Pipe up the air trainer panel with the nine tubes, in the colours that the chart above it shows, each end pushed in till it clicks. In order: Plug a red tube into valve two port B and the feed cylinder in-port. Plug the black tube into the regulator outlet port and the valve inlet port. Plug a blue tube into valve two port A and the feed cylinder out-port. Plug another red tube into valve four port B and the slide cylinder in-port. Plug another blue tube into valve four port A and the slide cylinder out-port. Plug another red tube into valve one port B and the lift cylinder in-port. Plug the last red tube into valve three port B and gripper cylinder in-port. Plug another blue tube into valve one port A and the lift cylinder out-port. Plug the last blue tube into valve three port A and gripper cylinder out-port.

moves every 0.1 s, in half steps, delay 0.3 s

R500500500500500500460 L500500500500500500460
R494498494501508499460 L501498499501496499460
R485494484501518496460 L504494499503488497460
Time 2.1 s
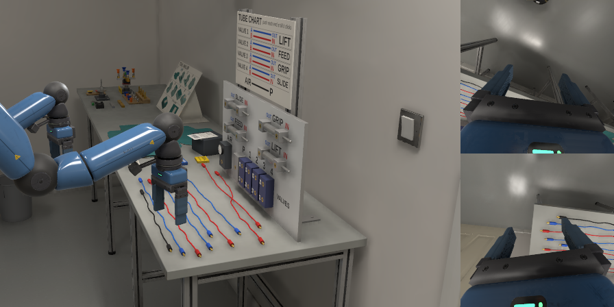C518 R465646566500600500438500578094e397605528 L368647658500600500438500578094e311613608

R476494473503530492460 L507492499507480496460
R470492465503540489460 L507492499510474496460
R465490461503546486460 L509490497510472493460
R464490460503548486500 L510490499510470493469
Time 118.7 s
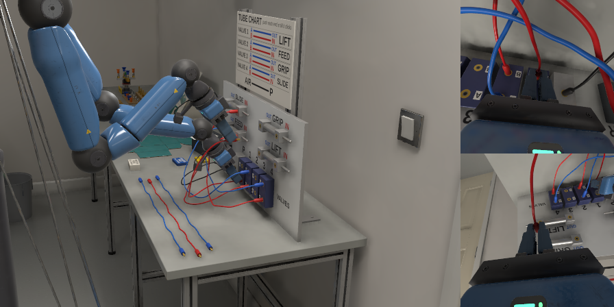C518 R504609617554582520465500594010e417607570 L510668689553582520465500594010e403599666

L503498500500500497508
hold
hold
hold
hold
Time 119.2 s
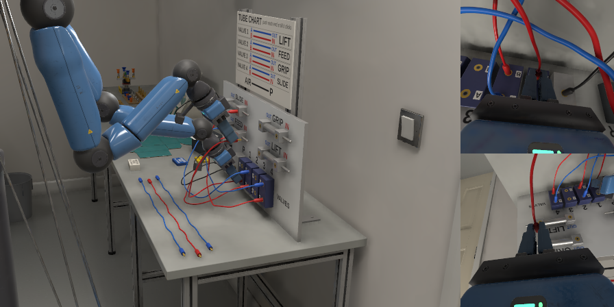C518 R505610618554582520465500594010e417607570 L510668689553582519465501594010e402600666

L499496499
L487480496501500501500
L476462492500500503500
L465448487
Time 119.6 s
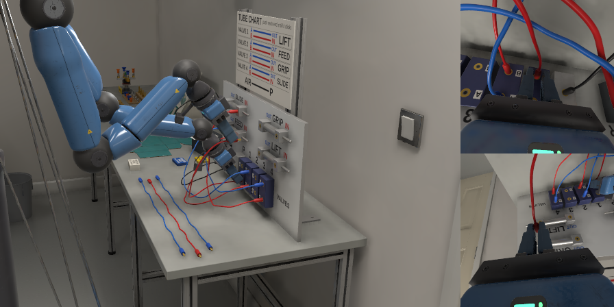C518 R504610617554582520465500594010e417607570 L510668689554582520465501594018e402599666

L455436482
L442422478
L433412476
R504502501 L424412473
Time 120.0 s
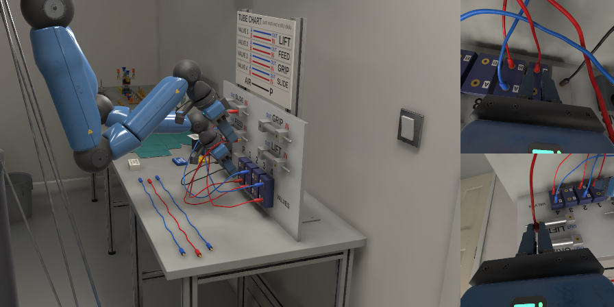C518 R504610617554582520465500594010e417607570 L505660688553582520465500594018e396602665

R510504504 L417422469
R522510509 L404448464
R538518513 L396474461
R549528516 L393490464
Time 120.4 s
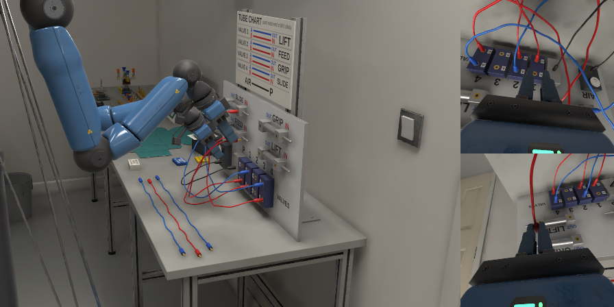C518 R505610618554582520465500594010e417607570 L491642682553582520465500594018e381607662

R552538519 L402496470
R552552519 L432496485
R549562519 L465494501
R544558516 L484496510
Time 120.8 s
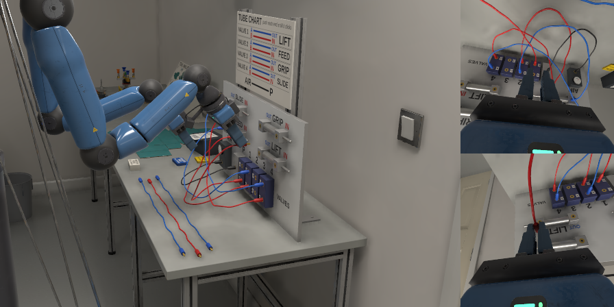C518 R512614620553582520465500594010e422605573 L469634674553582520465500594018e361609660

R535550513 L493496510
R530534510 L497496506501500499500
R522518509
R517506506
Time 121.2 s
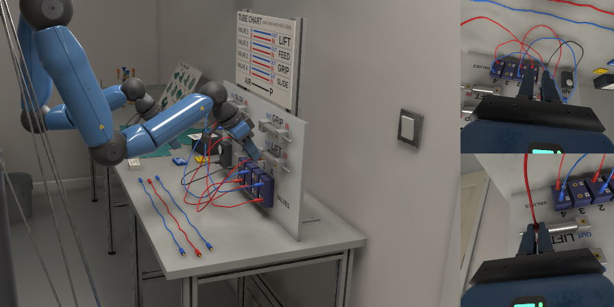C518 R522625624553582520465500594010e426604575 L458633673553582520465500594018e351608660

R513500504 L500500500
R514498506
R515500507
R517500506501500499500
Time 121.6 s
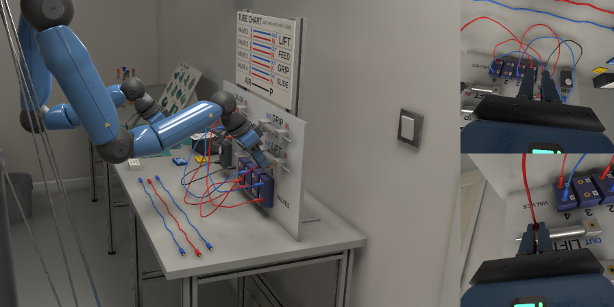C518 R529632626554582520465500594010e430602576 L458632674554582520465500594018e350608660

R517498506501500496500
R521498507
R524496508501500496500
R524496508
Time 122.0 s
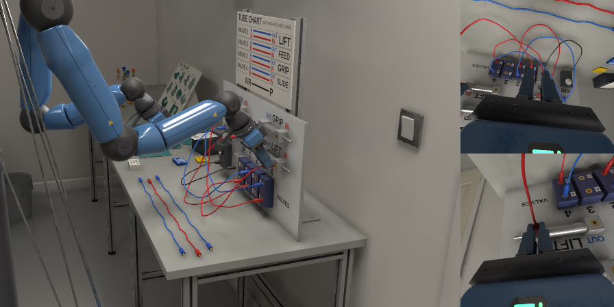C518 R532632628553582520465500594010e432601578 L458632674554582520465500594018e350608660

hold
hold
hold
R515496505
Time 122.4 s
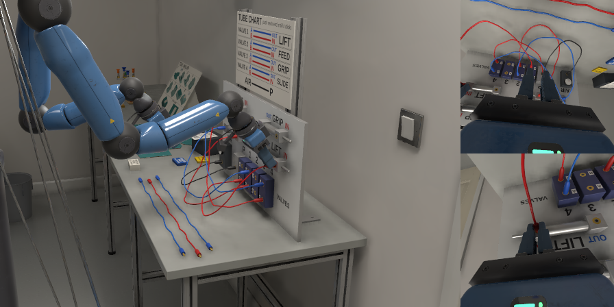C518 R533632628553582520464500593010e434600578 L457632673554582520465500594018e350608660

hold
L506502503
L508504503
L508504503
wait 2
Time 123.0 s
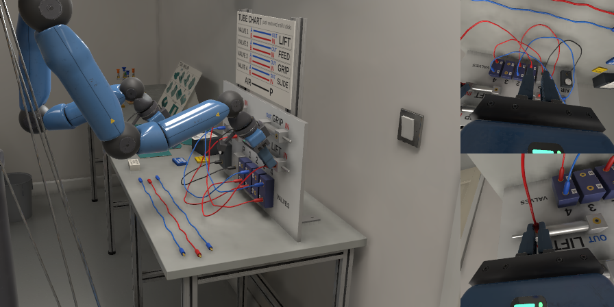C518 R533632628553582520464500593010e434600578 L458632674554582520465500594018e350608660

R508498503500500497500
R503498500499500499510
R500498500500500500508
R501498501501500499500
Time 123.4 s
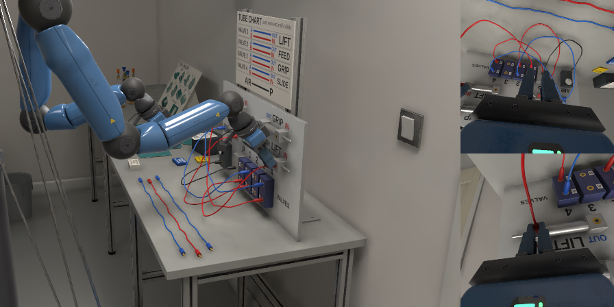C518 R533632628553582520464500593010e434600578 L458632674554582520465500594018e351608660

hold
hold
hold
R500498497
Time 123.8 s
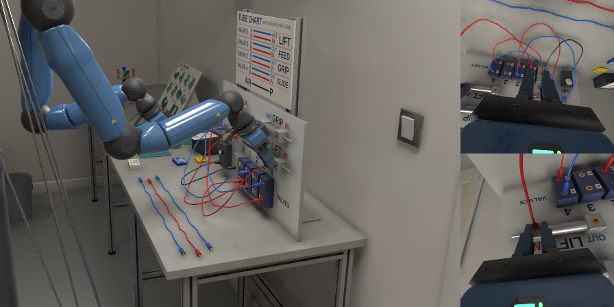C518 R533632629553582520464500593020e434600578 L459633674554582520465500594018e351608660

R490484496
R476466492
R458456485
R440454478500502500500
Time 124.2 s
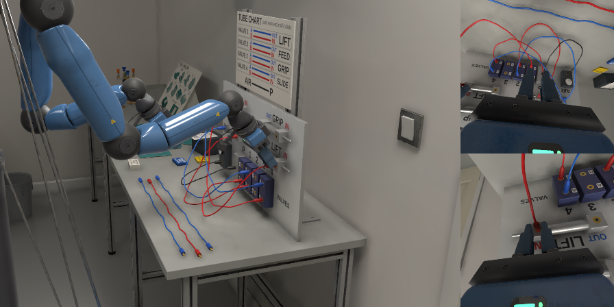C518 R533631628554582520464500593018e434600578 L459633674554582520465500594018e351608660

R423458466501510501500 L491500511499490501500
R416468456504522504500 L485502525496476501500
R427488453506534506500 L480502536494464500500
R443506455508542506500 L474504545493456501500
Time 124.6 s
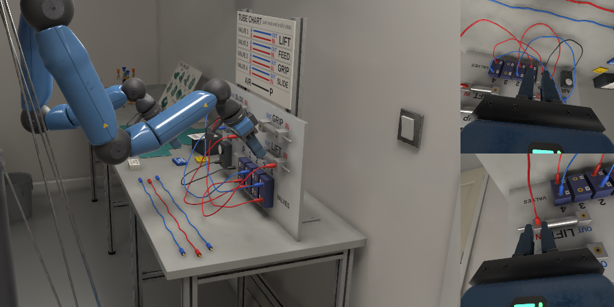C518 R522622624554582520466500594018e428603576 L459633674553582521464500593018e351608660

R457516458508546506500 L471504550493452501500
R465520461507546507500 L471504550493452501500
R468522461507546507500 L471506550493452501500
R467524460508546506500 L471506550493450501500
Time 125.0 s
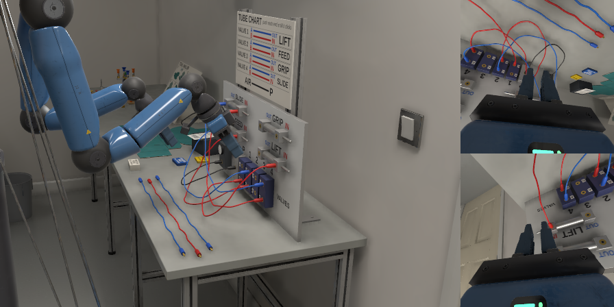C518 R507620614555583510492493599018e416607570 L453633683545584531439504579018e351608660

R465522461508546506500 L471504548493452501500
R465522464508546506500 L469504546493452501500
R465522464508546506500 L468504547493452501500
R467522463508546506500 L469504546493452501500
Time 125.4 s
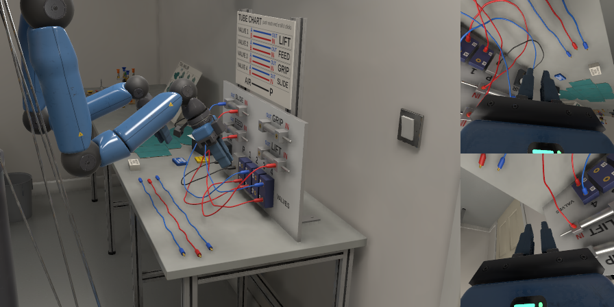C518 R500625605552585496528488595018e410608567 L447635694531586540414508550018e353608659

R467524463507546507500 L469506546493452501500
R465526464507546507500 L468508545493452501500
R464528465507546507500 L469510543493452501500
R464534465505546509500 L469516543491452503500
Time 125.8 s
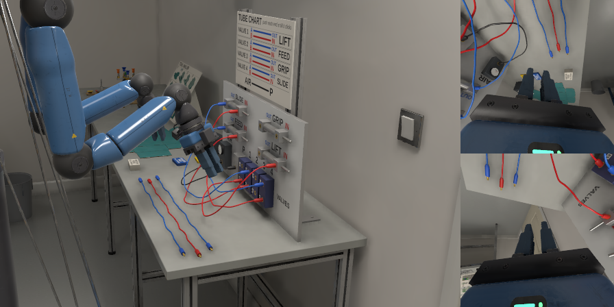C518 R492630597545588484560484578018e406609564 L440636705515589544402509515018e357609659

R465548464503544511500 L469530543491452505500
R469562468500540514500 L471546539493456507500
R481582483494526517500 L484570524493474507500
R492594494490510518500 L497592508496490507500
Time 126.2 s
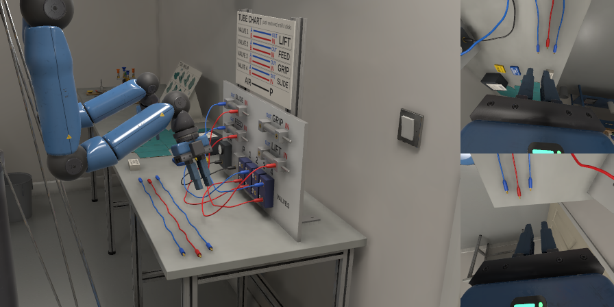C518 R485637589532591475584485552018e404609562 L433639715497592540403507477018e363609661

R499594499493502513500 L501594501497498506500
R500584500497500506500 L500584500
R500566500 L499566499
R499548501 L497548497
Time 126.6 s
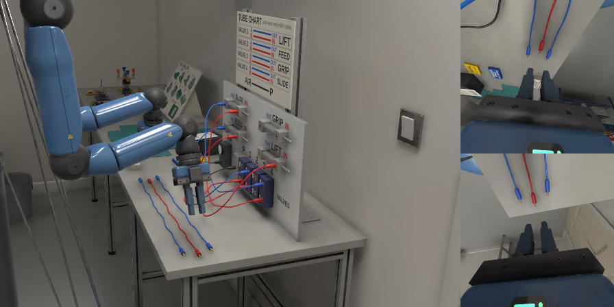C518 R481653586517593467593497538018e405609562 L430654719486593534408501460018e367609663

R499528501 L499528499
R500512500 L500514500
R500504500
R500502500 L500502500
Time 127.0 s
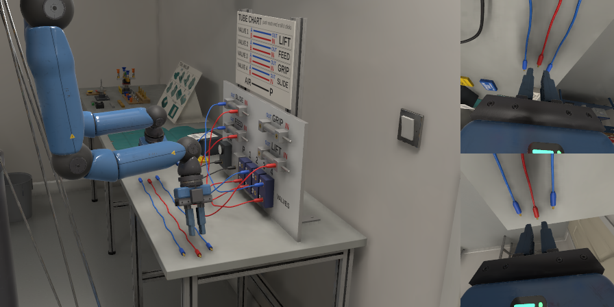C518 R481670586514593465593500537018e406609563 L430670719485593534408500461018e367609663

hold
hold
hold
hold
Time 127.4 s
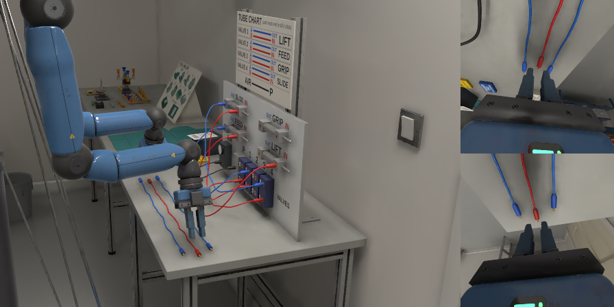C518 R481671586514593465593500537018e406609563 L430671719485593534408500461018e368609663

hold
L497498497
L496496499
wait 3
R500510500492500497500 L500510500510502504500
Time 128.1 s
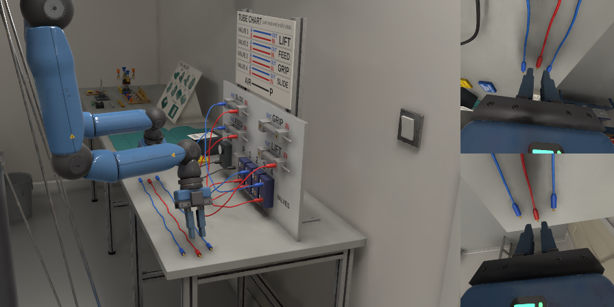C518 R481671586514593465593500538018e406609563 L429671719485593534408500461018e367609663

R501520499483500494500 L499520501518502507500
R501524499478500491500 L497526503522502509500
R501528499478500491500 L496528504525504509500
R501528499482500493500 L497526503520502506500
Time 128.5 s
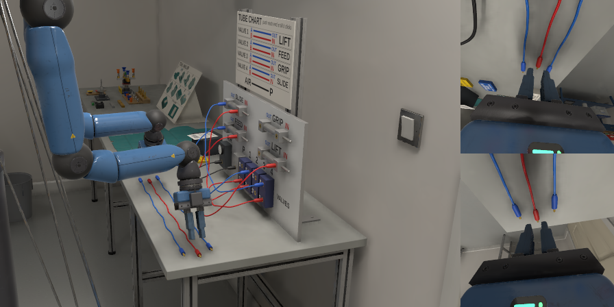C518 R481672586515592463593500538018e406609564 L429672719484592537408500461018e367609663

R500524497487500496500 L497524500513502504500
R499524499 L499524501
R500522500 L499522501501500501500
R501512499 L499512501
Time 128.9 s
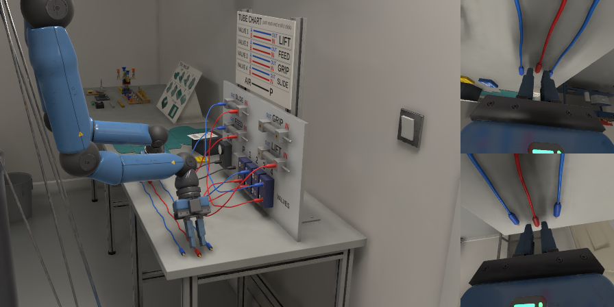C518 R482679585521583448593500537018e409608567 L429679720479583553407500463018e368609662

hold
R499502499500500500482 L500502500499500499481
hold
hold
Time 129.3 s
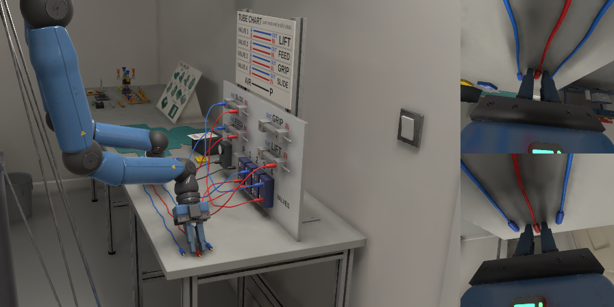C518 R482682585521582447593500537018e411608568 L428682720479581554407500463018e370608663

hold
L501502501500500500500
hold
hold
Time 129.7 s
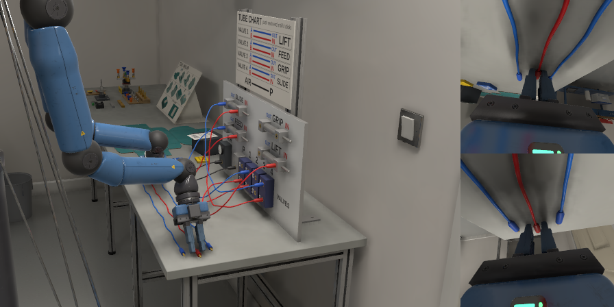C518 R482682585522582447593500538013e411608568 L428682720479582554407500463011e369609663

hold
R500476500 L500476500
R500448500 L501448499
R499428501 L500428497
R496418501500500497500 L499418496501500501500
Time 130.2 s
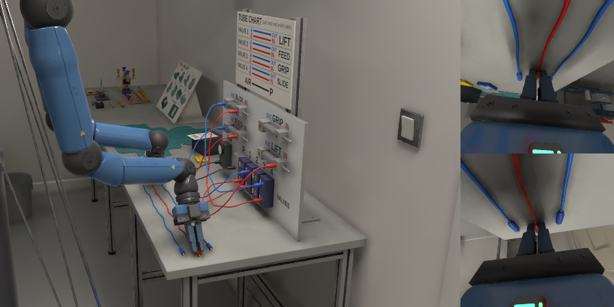C518 R481682585521582447593500538010e411608568 L428682720479582554407500463011e369609663

R497400503503498494500 L500400494501502501500
R500384506504494493500 L506388489501506501500
R504386510503480494500 L520398469501520501500
R510396513500464497500 L535418450501536501500
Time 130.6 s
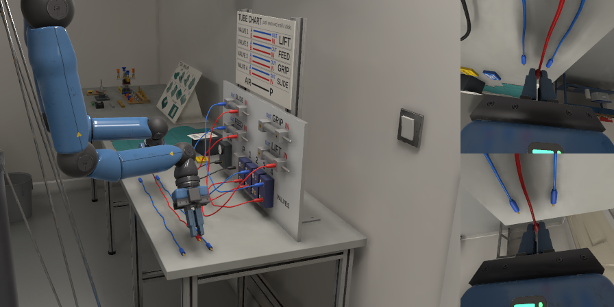C518 R481668586522582448593499538010e407608566 L428667719479582554407500463011e366609662

R514414514499456499500 L545442437500546500500
R514432517497452500500 L549460433500550500500
R514440517497450500500 L548470432500550500500
R512444519497450500500 L549472430500550500500
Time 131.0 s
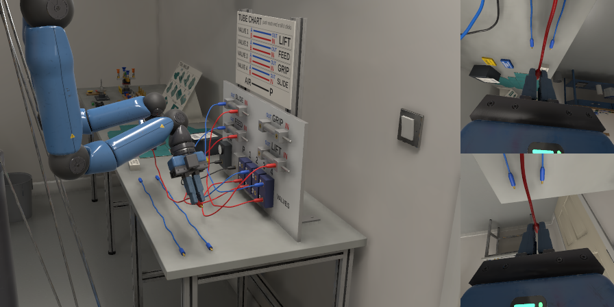C518 R482643588533583454585494552010e404609563 L433646713488581557402500479011e363609661

R512444519497452500500 L548476426499552501500
R511444520497452500500 L547480422499552501500
R508446520497450500500 L545482417500552500500
R508448520497450500500 L546486412499552499500
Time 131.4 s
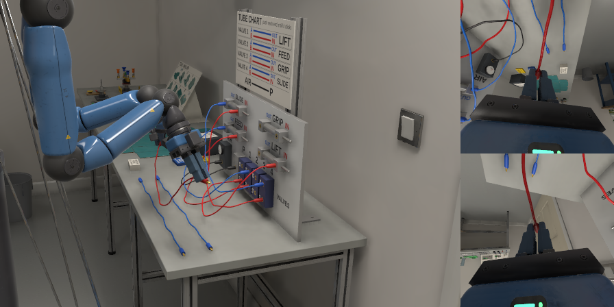C518 R485631591546582466564495577010e401609561 L442639699507581558401500511011e360609660

R507448521497452500500 L543490406499552499500
R505450523497452500500 L540494403500550500500
R507450524497450500500 L539498399499550501500
R507452524499450501500 L542502396499552501500
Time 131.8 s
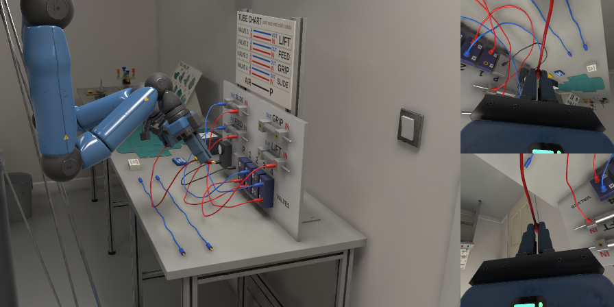C518 R487617596556582487526498596010e401609560 L454634679531581549415500553011e360609661

R509452527499452501500 L556504399499552499500
R516456529497456500500 L572504414499548499500
R529470525499470499500 L594504457499532501500
R538486519500484500500 L612506501499518501500
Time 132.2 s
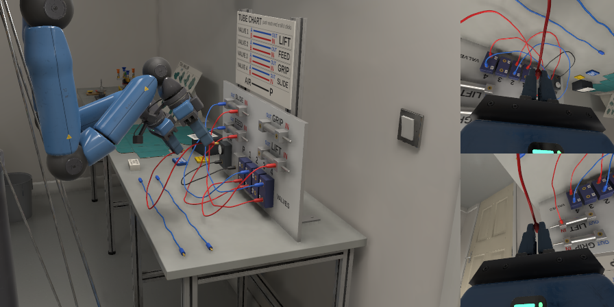C518 R488606601557582507488499599010e404609562 L462633657547582534442499581011e362609660

R539496518 L608520526
R534500515 L593534533
R525500512 L574548528
R520500509 L560558525
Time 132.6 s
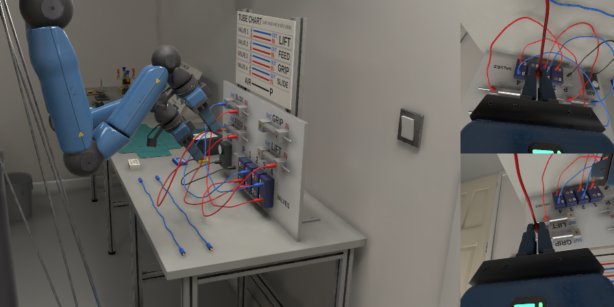C518 R494599607554582520465501594010e413608567 L482634647553582521464499593011e377608656

R518502507 L552564522
R520502506 L549568519
R520502506 L548572518
R518502507 L545572518
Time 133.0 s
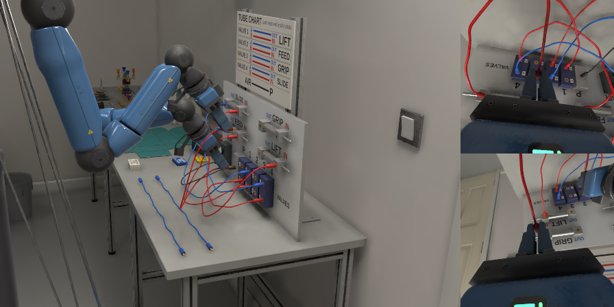C518 R501599610554582520465501594010e418606570 L500644653554582521465499594011e390604655

R514502506 L536558518
R508500503 L527542513
L521530510
R499498499 L517522509
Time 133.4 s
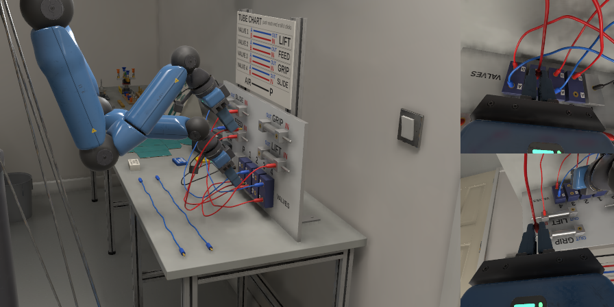C518 R505600611554582520465501594010e421606571 L510660657554582521465499594010e400600655

L510510504
hold
hold
hold
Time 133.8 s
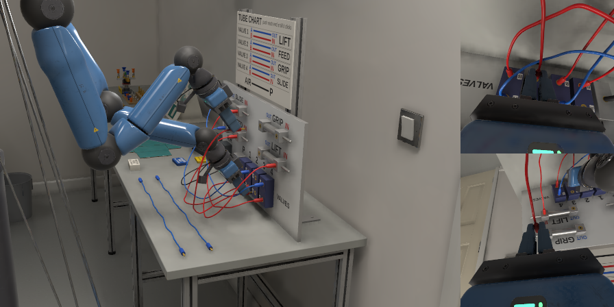C518 R506600612554582520465501594010e422605571 L515667659554582521465500594010e408596655

hold
hold
hold
hold
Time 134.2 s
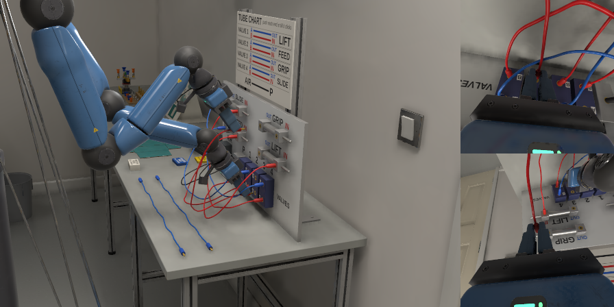C518 R506600612554582520465500594010e422605571 L516668659554582521465500594010e408596655

hold
hold
L504500501
L510502504
